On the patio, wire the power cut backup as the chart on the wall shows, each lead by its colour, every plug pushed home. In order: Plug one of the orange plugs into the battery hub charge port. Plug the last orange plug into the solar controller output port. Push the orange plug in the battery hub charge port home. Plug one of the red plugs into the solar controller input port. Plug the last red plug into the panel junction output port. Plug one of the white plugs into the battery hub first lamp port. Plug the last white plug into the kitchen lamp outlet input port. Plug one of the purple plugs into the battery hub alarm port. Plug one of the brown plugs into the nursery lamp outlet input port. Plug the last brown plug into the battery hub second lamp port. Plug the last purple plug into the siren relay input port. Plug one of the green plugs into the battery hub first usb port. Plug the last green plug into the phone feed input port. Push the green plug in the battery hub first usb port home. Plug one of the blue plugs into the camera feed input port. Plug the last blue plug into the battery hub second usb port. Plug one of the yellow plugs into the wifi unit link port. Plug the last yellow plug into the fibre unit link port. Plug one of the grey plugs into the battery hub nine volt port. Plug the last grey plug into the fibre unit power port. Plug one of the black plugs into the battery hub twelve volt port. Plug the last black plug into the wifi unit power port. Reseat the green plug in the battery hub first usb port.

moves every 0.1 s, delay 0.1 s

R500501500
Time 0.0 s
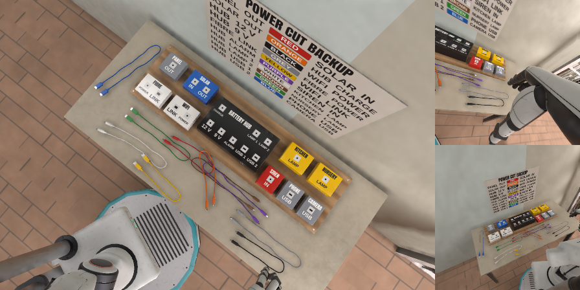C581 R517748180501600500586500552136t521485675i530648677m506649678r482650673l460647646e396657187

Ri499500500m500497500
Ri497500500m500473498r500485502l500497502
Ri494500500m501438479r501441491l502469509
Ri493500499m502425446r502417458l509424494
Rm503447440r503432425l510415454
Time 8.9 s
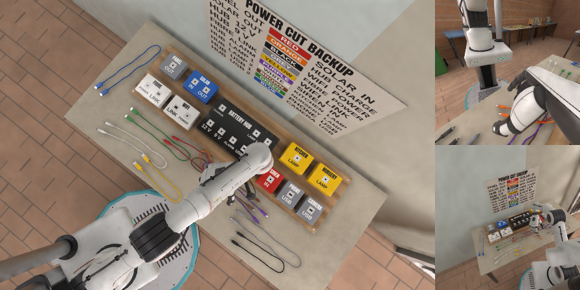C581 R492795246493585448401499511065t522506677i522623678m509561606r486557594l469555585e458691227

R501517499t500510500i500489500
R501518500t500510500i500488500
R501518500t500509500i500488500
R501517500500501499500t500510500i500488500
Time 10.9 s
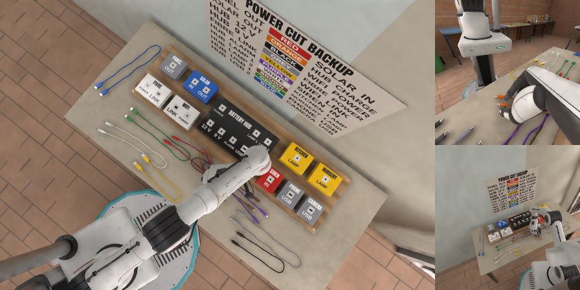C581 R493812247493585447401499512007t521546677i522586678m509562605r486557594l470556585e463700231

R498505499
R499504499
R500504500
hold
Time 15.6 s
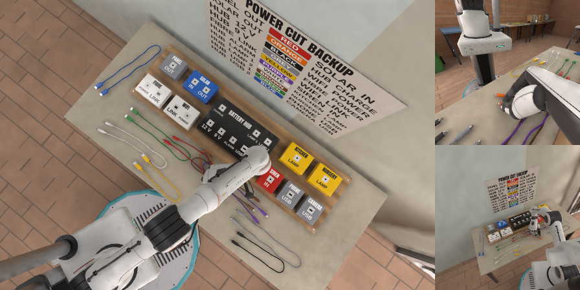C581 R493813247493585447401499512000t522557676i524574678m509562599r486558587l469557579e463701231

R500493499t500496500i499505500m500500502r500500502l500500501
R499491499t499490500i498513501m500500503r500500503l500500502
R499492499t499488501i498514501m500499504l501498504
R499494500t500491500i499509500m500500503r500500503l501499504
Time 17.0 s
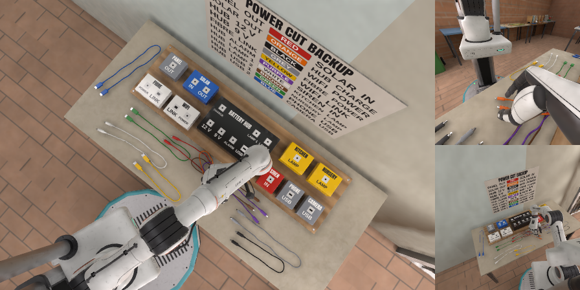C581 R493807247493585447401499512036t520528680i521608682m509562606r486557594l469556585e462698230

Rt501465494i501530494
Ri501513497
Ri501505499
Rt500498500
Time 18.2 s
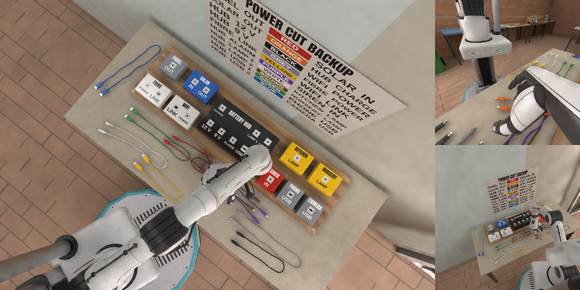C581 R493807247493585447401499512069t522507677i521631678m509562606r486557594l469556585e462698230

Rt500510500i500490500
Rt500508498i500490499
Rt500508493i500490498
Rt500509486i500489489
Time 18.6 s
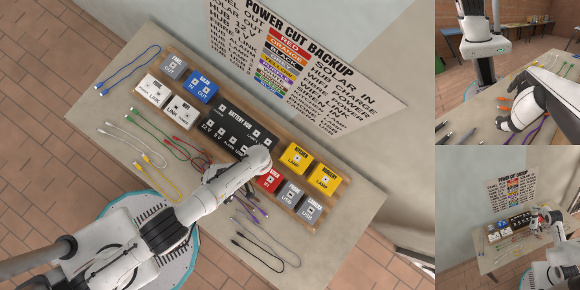C581 R493807247493585447401499512048t522520676i522617678m509562606r486557594l469556585e462698230

Rt500507486i501487480
Rt500503492i502489482
Rt502506491i502490490
Rt502511493i501490498
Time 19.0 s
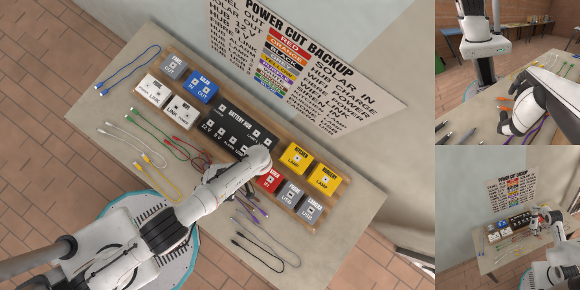C581 R493807247493585447401499512031t522529661i523600657m509562606r486557594l469556585e462698230

Rt502512495i501493500
Ri501495500
Ri501496500
Ri500497500
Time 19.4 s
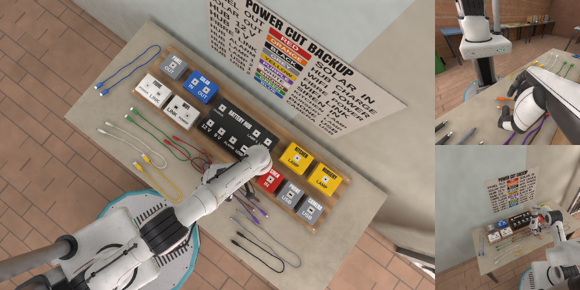C581 R493807247493585447401499512014t524541655i525591657m509562606r486557594l469556585e462698230

Rt500501500
Rt500502500
Rt500500499i501497499m500500499r500500499l501500499
Rt500501500i500499500m499500500r499500500l501500500
Rt500502499i500498499
Rt500502500i500501500m500500501
Ri500501500
hold
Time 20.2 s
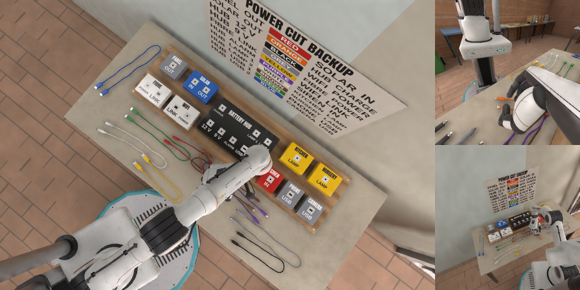C581 R493807247493585447401499512009t525545654i525589656m509562606r485557594l470556585e462698230

hold
R499503499501499500500
R499506498502498500500
R499508498503498500500
R500510497504497500500
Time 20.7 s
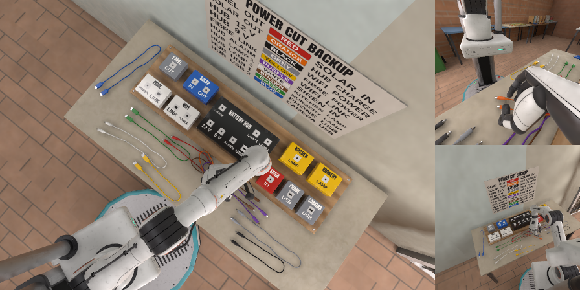C581 R493809246494586449401499511009t525545654i525589656m509562606r485557594l470556585e462698230

R500511496504496500500
R499511496505496500500
R499510496505496499500
R499509496504496499500
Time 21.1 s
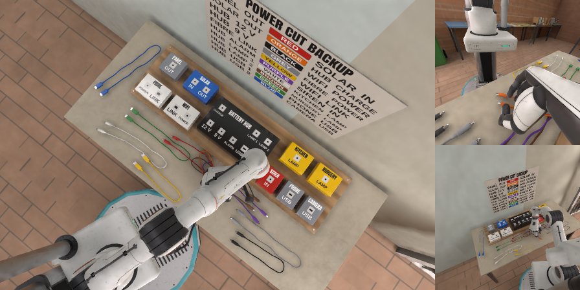C581 R493813245496589454400498505009t525545654i525589656m509562606r485557594l470556585e462698229

R500508498503497500500
R499507498503498500500
hold
hold
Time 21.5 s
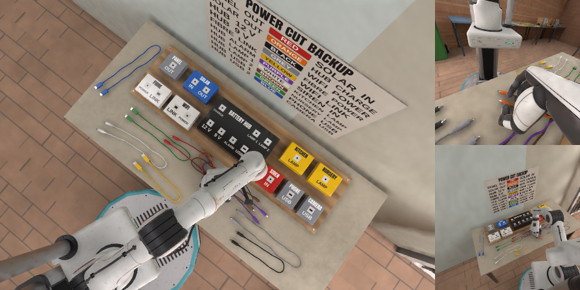C581 R493816244498591458400499501009t525545654i525589656m509562606r485557594l470556585e462697229

hold
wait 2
R500502500
R500503500
R499503500
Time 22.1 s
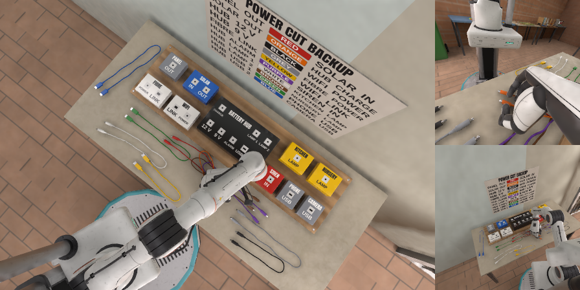C581 R493816244498591458400499501009t525545654i525589656m509562606r485557594l470556585e462697229

R499503499
R499503499
hold
R500503500
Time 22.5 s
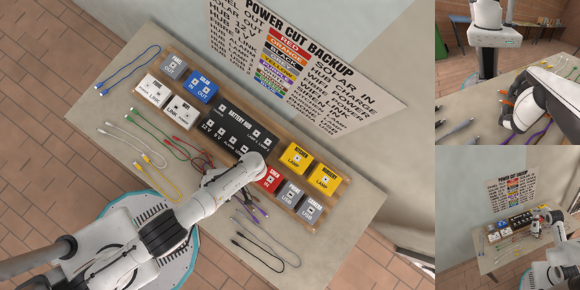C581 R493817244498591458400499501009t525545654i525589656m509562606r485557594l470556585e462697229

hold
R500503499
hold
R499503499
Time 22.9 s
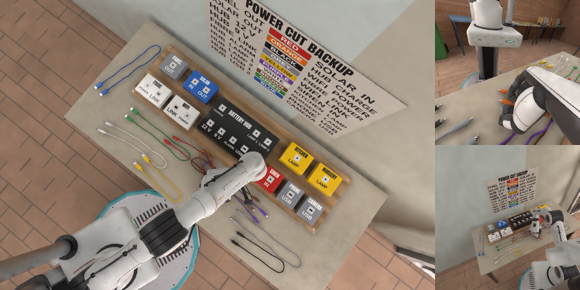C581 R493818244498591458400499501009t525545654i525589656m509562606r485557594l470556585e462697229

hold
R500501500i499500501
R500500499
R499501499
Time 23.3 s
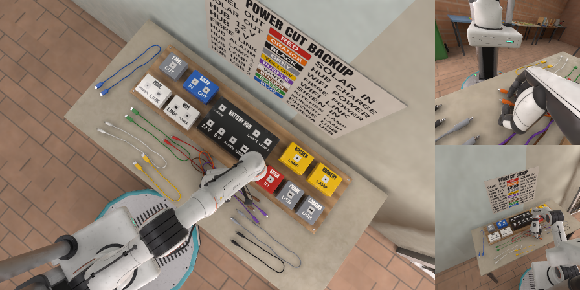C581 R493818245498591458400499501009t525545654i525589657m509562606r485557594l470556585e462697229

hold
hold
hold
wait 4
R501502499
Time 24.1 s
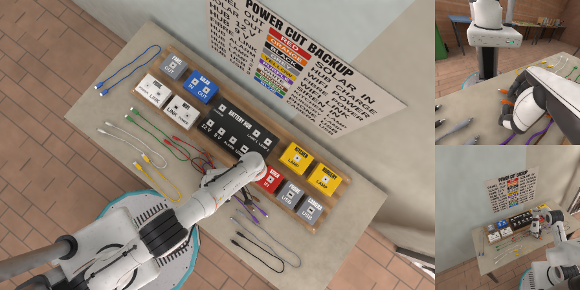C581 R493818244498591458400499501009t525545654i525588657m509562606r485557594l470556585e462697229

hold
R501502499
hold
hold
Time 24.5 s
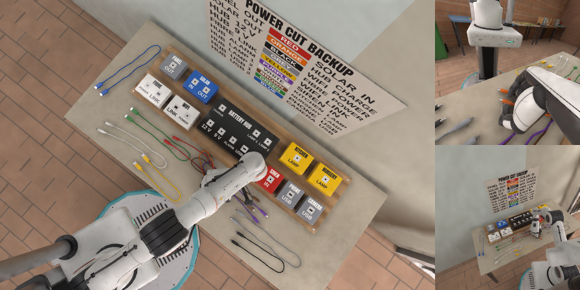C581 R493818244498591458400499501009t525545654i525589657m509562606r485557594l470556585e462698229

R500502500
hold
Ri500501500
hold
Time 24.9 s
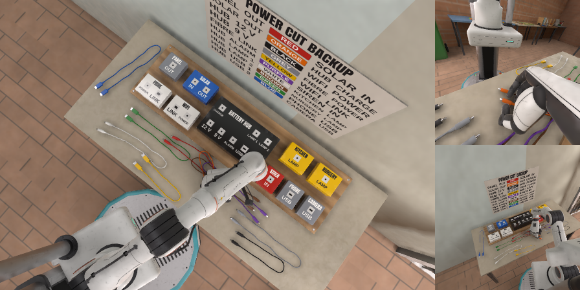C581 R493818244498591458400499501009t525545654i525589657m509562606r485557594l470556585e462698229

R499502499
hold
hold
Rt500502500i500498500
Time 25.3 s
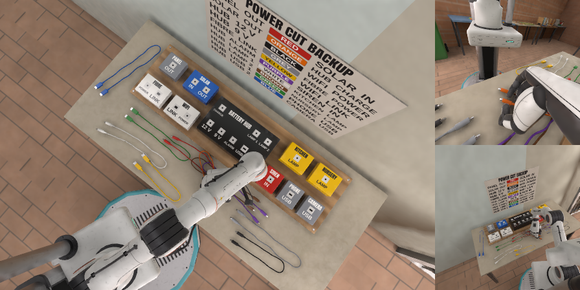C581 R493818244498591458400499501009t525545654i525589656m509562606r485557594l470556585e462698229

Rt499504500i500495500
Rt500504500
Rt500503500i501495500
Rt500503500i500495500
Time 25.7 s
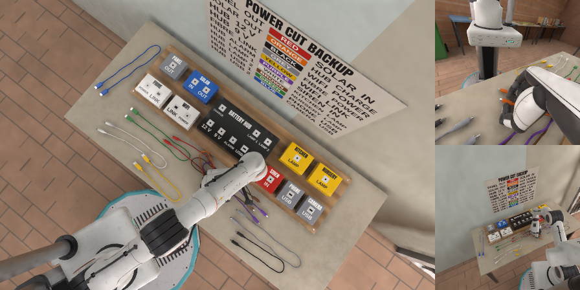C581 R493818244498591458400499501004t524548654i525585656m509562606r485557594l470556585e462698229

Ri500495500
Rt500503500i500495500
Rt500503500i501495500
Rt500504500i501495500
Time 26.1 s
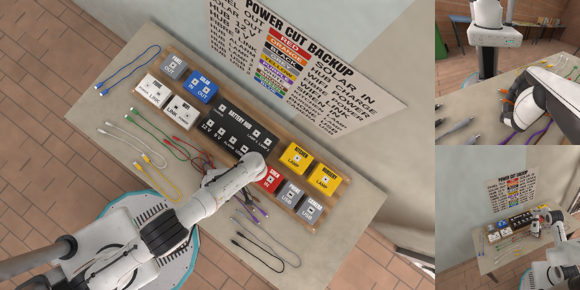C581 R493818244498591458400499501000t524551654i526580657m509562606r485557594l470556585e462698229

Rt500500499i500499499
R500502500t500502498i500497498m500500497r500501498l500500498
Rt501503498m500499495r501500496l501500496
Rt501504498i501496498r500500496
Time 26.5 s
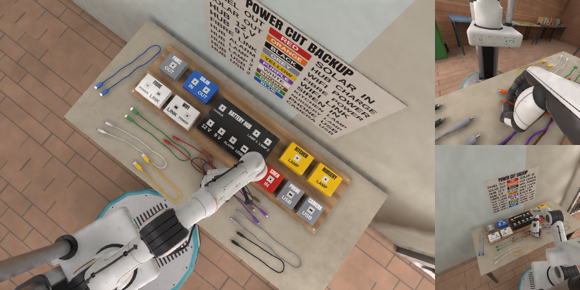C581 R493818244498591458400499501000t524552654i526578657m509562605r485557593l470556584e462698229

R500502499m500500495r500500496l501501496
Rm500500495r500500496l501501496
Rm500500496r500501496
R499502499m500500496r500501496l500501497
